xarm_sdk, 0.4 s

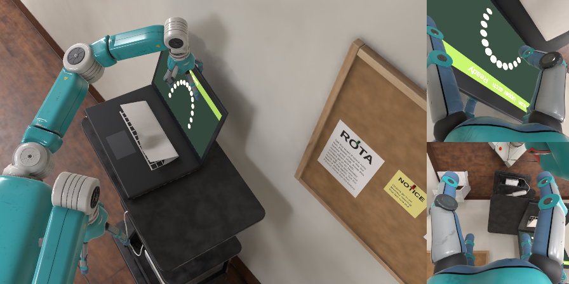R 292 17 1515, 0 0 -100, 0 100 0, 126, tips 0 -73 123, 72 0 123, 0 72 123, -72 0 123. L 412 638 1336, 12 9 -99, -81 -56 -14, 84, tips 0 47 123, 93 0 111, 0 -51 123, -94 0 111. Camera 524 -355 2533, 0 54 -84, 99 10 7
right.set_servo_cartesian([291.5, 16.9, 1515.0, -179.9, -0.2, -180.0])
right.set_gripper_position(850)
right.move_thumb(0.0, -72.5, 123.2)
right.move_index(72.4, 0.0, 123.3)
right.move_middle(0.0, 72.4, 123.3)
right.move_ring(-72.4, 0.0, 123.3)
left.set_servo_cartesian([411.7, 638.4, 1336.0, -171.7, 0.3, -55.3])
left.set_gripper_position(567)
left.move_thumb(0.0, 46.7, 123.2)
left.move_index(93.2, 0.0, 111.2)
left.move_middle(0.0, -50.8, 123.0)
left.move_ring(-93.6, 0.0, 110.9)

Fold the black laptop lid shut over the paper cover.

right.set_servo_cartesian([290.4, 15.7, 1515.2, -180.0, 0.0, -180.0])
left.set_servo_cartesian([335.5, 587.2, 1350.4, -176.2, 0.0, -55.3])
left.set_gripper_position(477)
left.move_thumb(0.0, 46.6, 123.3)
left.move_index(95.9, 0.0, 108.6)
left.move_middle(0.0, -43.8, 123.0)
left.move_ring(-96.6, 0.0, 107.9)
